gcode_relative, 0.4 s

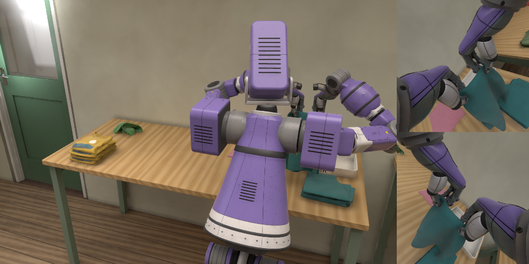R 468 -147 350, -2 5 -100, 93 36 0, 2, tips 16 42 122, 22 59 125, 4 59 125, -13 56 122. L 469 -57 347, -2 -5 -100, -92 39 0, 5, tips 16 -42 122, 22 -62 125, 4 -62 125, -13 -58 122. Base. Camera -1010 -209 879, 85 36 -39, 38 -92 -1

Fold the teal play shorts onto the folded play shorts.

T1 G91 G1 X0.0 Y0.0 Z0.0 A0.0 B0.0 C0.0 S0.4
T2 G91 G1 X0.0 Y0.0 Z0.0 A0.0 B0.0 C0.0 S0.0
M100 (base) -2.3 -61.2 -0.4
